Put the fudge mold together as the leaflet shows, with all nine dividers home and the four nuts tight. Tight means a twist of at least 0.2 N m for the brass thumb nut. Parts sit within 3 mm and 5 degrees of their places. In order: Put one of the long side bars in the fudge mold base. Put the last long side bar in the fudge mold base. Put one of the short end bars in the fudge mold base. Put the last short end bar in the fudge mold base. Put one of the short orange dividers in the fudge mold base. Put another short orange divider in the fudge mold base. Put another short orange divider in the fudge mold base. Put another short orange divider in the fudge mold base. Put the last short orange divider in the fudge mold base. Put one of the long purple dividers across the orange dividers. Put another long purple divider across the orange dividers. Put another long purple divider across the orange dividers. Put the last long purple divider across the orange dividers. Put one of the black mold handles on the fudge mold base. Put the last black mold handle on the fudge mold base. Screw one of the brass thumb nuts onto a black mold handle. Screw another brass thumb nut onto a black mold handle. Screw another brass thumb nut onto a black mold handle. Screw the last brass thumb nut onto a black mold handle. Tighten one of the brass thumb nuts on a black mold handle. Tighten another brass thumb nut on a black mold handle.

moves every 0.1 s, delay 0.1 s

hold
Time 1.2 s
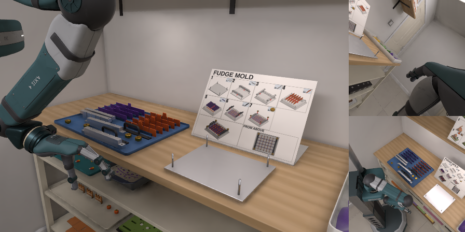C519 R450587390546588487582453469096t515488623i524605624m506606625e461491382

hold
Ri501500500
Ri502500500m501500500
Rm502500500
hold
hold
Ri501500500
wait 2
R500502500
R500506500e500506500
R500513500e500513500
R500519500e500519500
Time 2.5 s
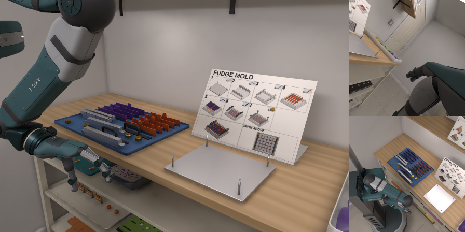C519 R450590390546588487582453469096t515488623i524605624m506606625e460494382

R500524500e499524500
R500526500e499525500
R500522500e500522500
R500521500e500521500
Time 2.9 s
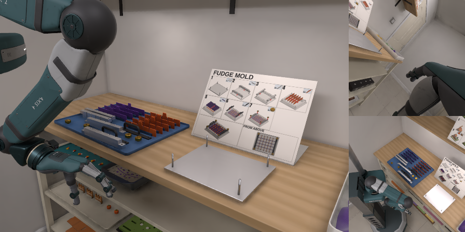C519 R450601390546588487582453469096t515488623i524605624m506606625e460504382

R500521500e500521500
R500520500e500520500
R500518500e500519500
R500519500e500519500
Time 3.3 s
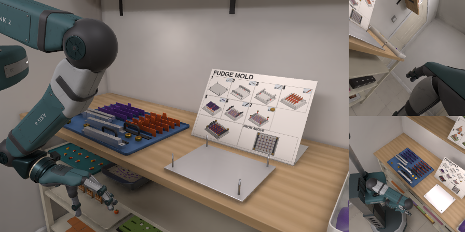C519 R450609390546588487582453469096t515488623i524605624m506606625e460513382

R500519500e500519500
R500519500e500519500
R500519500e500519500
R500519500e500519500
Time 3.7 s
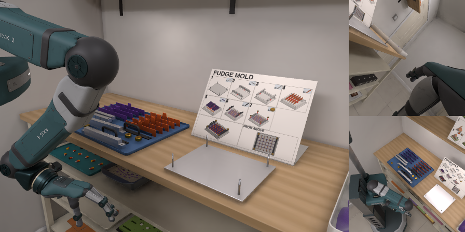C519 R450617390546588487582453469096t515488623i524605624m506606625e460521382

R500519500e500519500
R500518500e500519500
R500518500e501518500
R500514500e501516500
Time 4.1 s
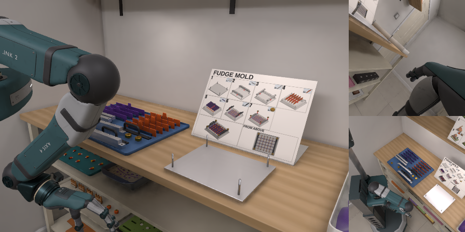C519 R450625390546588487582453469096t515488623i524605624m506606625e460529382

R500509500
hold
hold
hold
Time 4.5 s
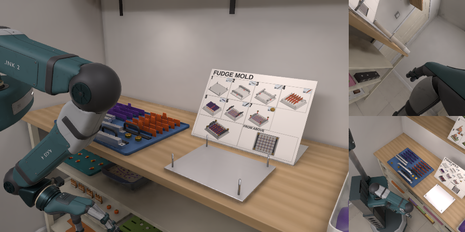C519 R450627390546588487582453469096t515488623i524605624m506606625e460531382

hold
R503490502499499501500
R507479504498496502500t500501500i500499500
R519470510496491505500m500499500
R532465517493485508500t501500500i500498501m501500500
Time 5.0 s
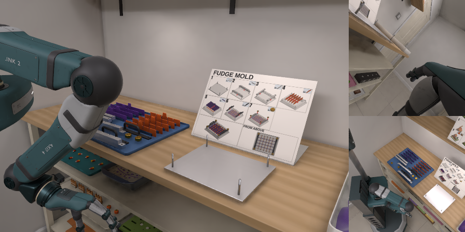C519 R452622391544589487585454473096t515489623i524605624m506606625e463520385

R539466523490481510500t500502501m500497500
R541469526489480511500t500503501i500497501m500496500
R543471527489480510500
R545472528489481510500t500504501i500497500m500496500
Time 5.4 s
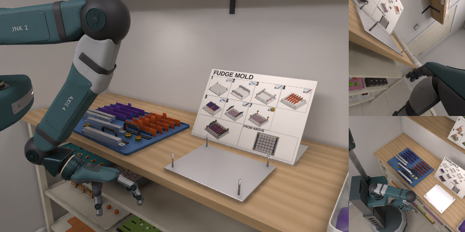C519 R468608400535593485594465503096t515490624i524602625m506603625e463486401

R543472530488480510500t500510502i500496501m500495500
R539472532487480510500t500504500i500497500m500496500
R532474535487479510500t500511502i500495501m500495500
R526477537487478510500t500499499i500498499m500498500
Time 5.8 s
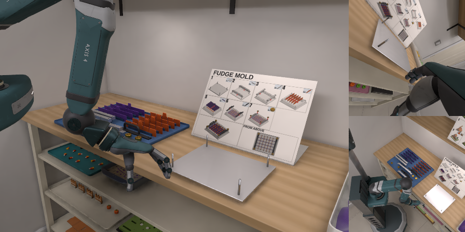C519 R485597412527593476592482535086t515497625i524598626m506598625e451461412

R520481539486477510500
R514484540486476510500i500498499m500498500
R507487540487476509500t500498499
R501489539487476508500t500502500i500497500m500497500
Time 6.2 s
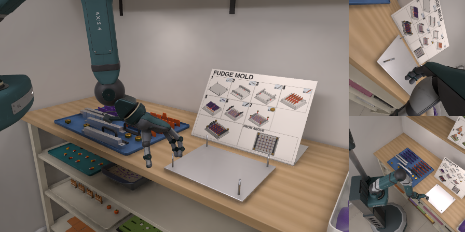C519 R493589427524591466575505566083t515497625i524595625m506595625e441451421

R497491539487476508500t500518502i499491501m500491500
R495492538488476508500t500504500i500497500m500496500
R492494538488475507500t500501499
R489495539488474506500t500496498i501500499m501500500
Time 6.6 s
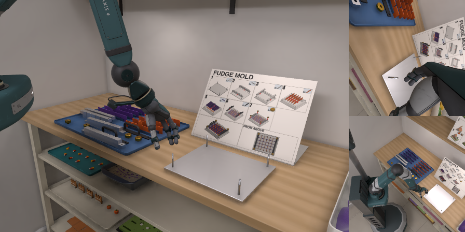C519 R492585442528586458547526585068t515506626i523589626m506589625e436448429

R486496539489474506500t500500499i500499500m500499500
R484497539489475506500t500506500i500495500m500495499
R482498538490475506500t500503500i500498500m500498500
R481499538490474506500t500512500i500494500m500495500
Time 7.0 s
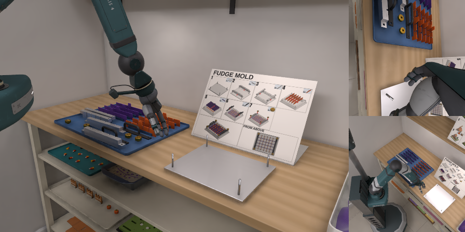C519 R487583458537582456510543590066t515506624i524587625m506587625e431448437

R479500537490474506500t500501500i500499500m500500501
R478501537490474506500t500510500i500494500m500494500
R478501536491473505500t500499500i500499500m500499500
R478501535491473505500
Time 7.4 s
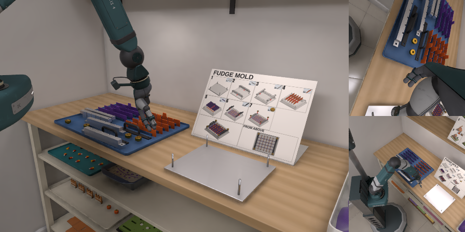C519 R478583473547579461473555579056t515513625i524583625m506584625e428450445

R477501534491474505500t500498500i500499500m500499500
R477501534491474506500i500499500m500499500
R476501533491473506500t500509499i500495500m500496499
R476500533492473506500t500504500i500496500m500496500
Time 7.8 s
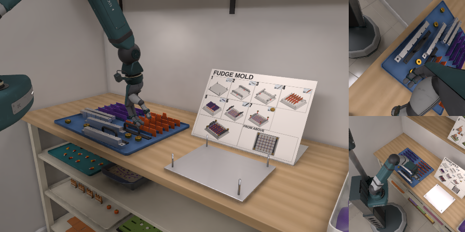C519 R469583487554578470442561554056t515512624i524582625m506582625e424453454

R475500532492473506500t500512499i500494500m500494499
R475500530492473506500t500501500i500497500m500496500
R474499529492474506500t500506500i500497500
R473498529492474506500t501514498i499492499m500493499
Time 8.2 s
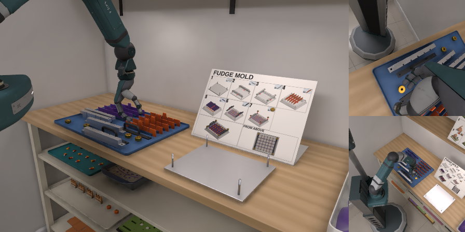C519 R459583501557580483422559519041t515520624i524576625m506577624e419457463

R472499528492473507500t500503500i500498500m500499500
R471500527492473507500t500510498i500493499m500494499
R469500526492474507500t499493501i501501500m500500501
R468499525493474508500t499495501i500499500m500498501
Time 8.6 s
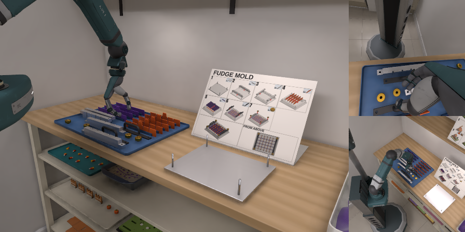C519 R446583513553585495416551480028t516528623i524571625m506572624e413462471

R466500524493473508500i500501501
R465500524492473509500t500500501i500498501m500497501
R465501523492474509500t501509498i500497499m500497499
R466503522492475509500t500503500i500497500m500497500
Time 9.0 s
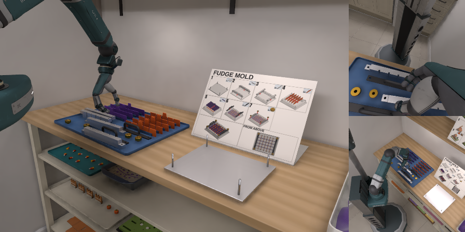C519 R431583524542591504426537444032t515523624i524570626m506571625e405469479

R471509519493479508500t501509498i499495499m500496499
R478514515495483507500t500497501i500499501m500499501
R488516509497490504500t501507499i500497499m500497499
R496514503t500496501i501502500m500501500
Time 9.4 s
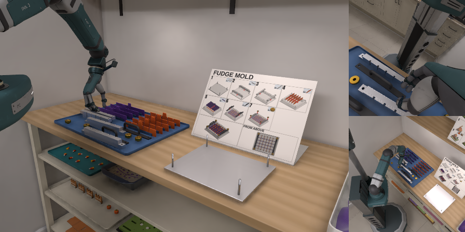C519 R419587532531595506442523422023t515529624i523567625m506567625e400478485

R501508500i500501500
hold
hold
hold
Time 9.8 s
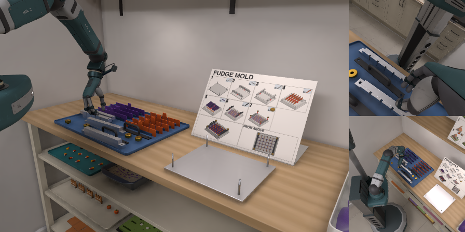C519 R419590532530595506443523421026t515527624i524568625m506568625e400480486

R504509506
R507517512
R506520512501501500500
R504517507
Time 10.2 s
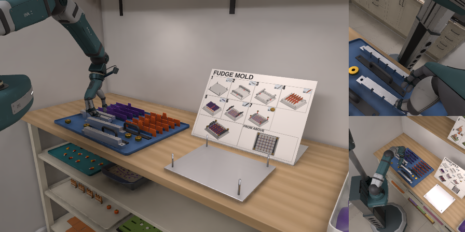C519 R421595535530595505442523421026t515526624i524568625m506568625e402487488

R501509502
R500503500
hold
R500500500500500500500
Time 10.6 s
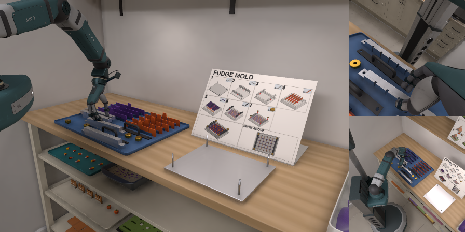C519 R421598536530595506442523422026t515526624i524568625m506568625e402489489

R500500500
R500506500
R501511500
R501514499
R500513499
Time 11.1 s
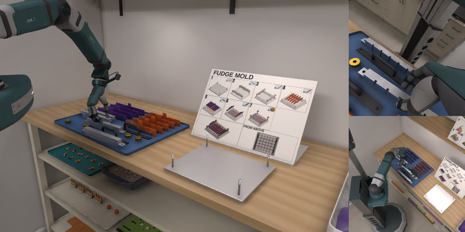C519 R422601536530595506442523422026t515526624i524568625m506568625e402492490

R500512499
R500511500t500505500i500496500m500496500
R500507500
R500503499i500496500
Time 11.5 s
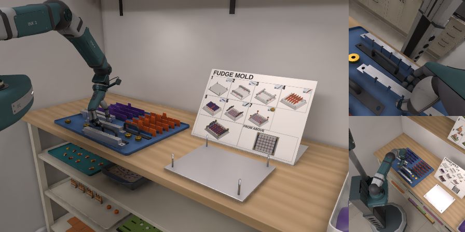C519 R422606536530595506442523422023t515528624i524566625m506567625e402496490

Rt500504500i500501500m500502500
Rt499500500i500499500m500501500
Rt501509497i499495498m500495498
Rt502519493i499489497m499490497
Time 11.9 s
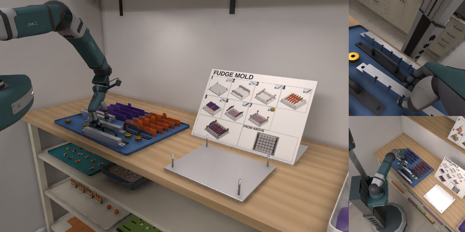C519 R422607536530595506442523422019t515532624i524565625m506566625e402496490

Rt503525490i498487496m499487495
R500499500
Ri498487496
hold
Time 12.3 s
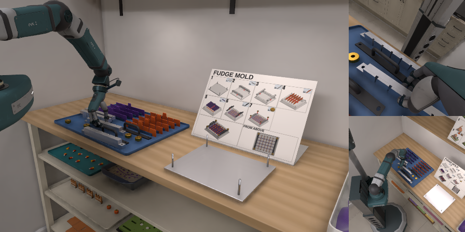C519 R422607536530595506442523422015t515534623i523564625m506564624e402496490

R500496500
R500489500
R500480500
R500472499
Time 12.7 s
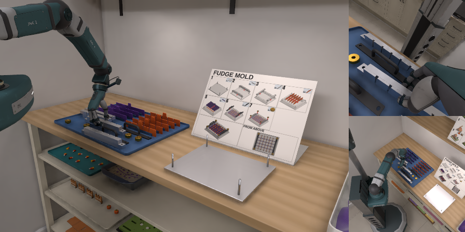C519 R422603536530595506442523422015t515534623i523564625m506564625e402493490

R500465499
R499461499
R499460499
R499459499
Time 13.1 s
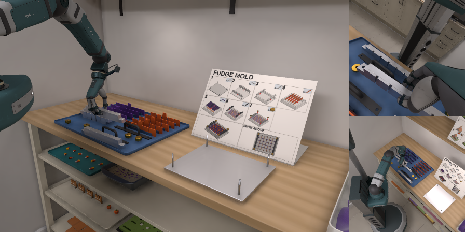C519 R421588536530595506442524422015t515534623i523564625m506564625e401481486

R500468500
R500483500
hold
hold
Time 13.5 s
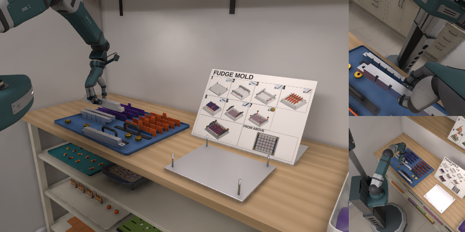C519 R421580536530595506442523422015t515534623i523564625m506564625e401477484

hold
B500500498
B501500492
B502500484
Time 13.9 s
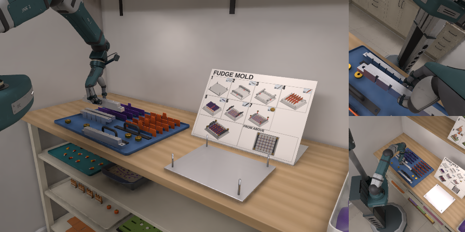C519 R422580536530595506442523422015t515534623i523564625m506564625e401477484

B502500474
B503500465
R501499498t502521492i498486495m500488495 B504500457
B505500450
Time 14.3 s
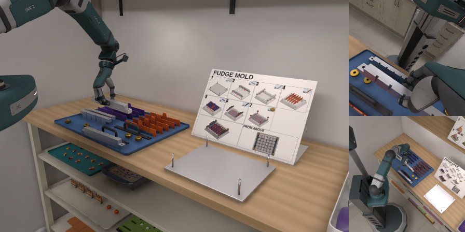C519 R435580530531595503434523428015t515534623i523564625m506564624e410477481

B505500443
B506500437
B507500431
R501498499 B508500425
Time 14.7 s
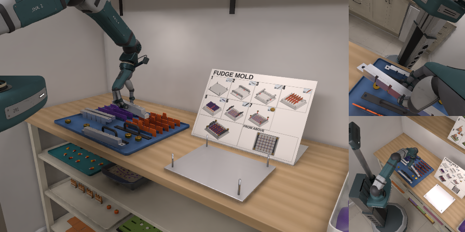C519 R459580516531595497423523441015t515534623i523564625m506564624e425477472

B508499421
B508499418
B508499416
B508499415
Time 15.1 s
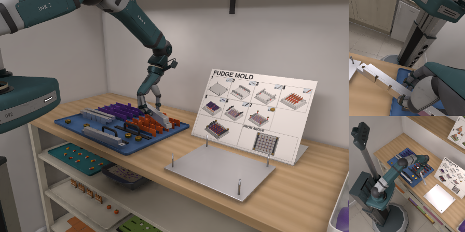C519 R486580492529595490411523461015t515534623i523563625m506564624e443477457

B508499414
B508499415
B508499416
B508499418
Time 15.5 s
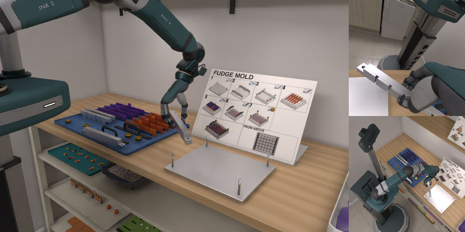C519 R508580460526595483404523484015t515534623i523563625m506564624e457477437

B508499422
B507499427
B506499431
B506499437
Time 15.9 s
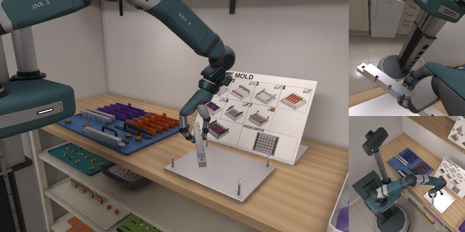C519 R519580428521595478403523505015t515534623i523563625m506564624e465477417

B506499443
B505500450
R499499501 B504500458
B503500466
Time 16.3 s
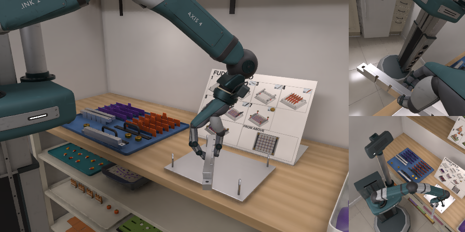C519 R523580405518595475405523520015t515534623i523563625m506564624e467477403

R499498502 B502500475
B501500483
R500498502
hold
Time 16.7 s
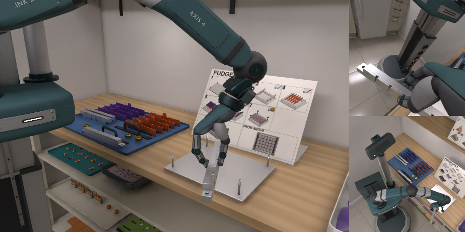C519 R523580398517595474406523525015t515534623i523563625m506564624e468477398

hold
hold
hold
hold
B503500504
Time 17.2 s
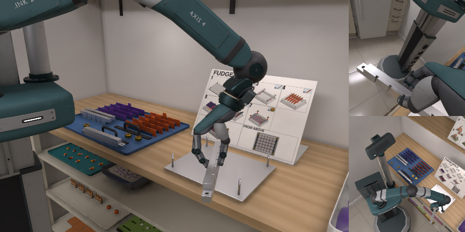C519 R523580398517595474406523525015t515534623i523563625m506564624e468477398

B509500511
B517500522
R500499500 B524501533
B531501544
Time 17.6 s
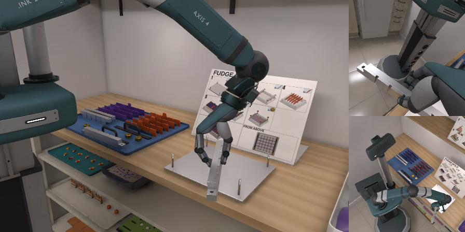C519 R526580400518595475405523521015t515534623i523563625m506564624e470477398

B538502552
B545502559
R501499500 B550503565
B554504572
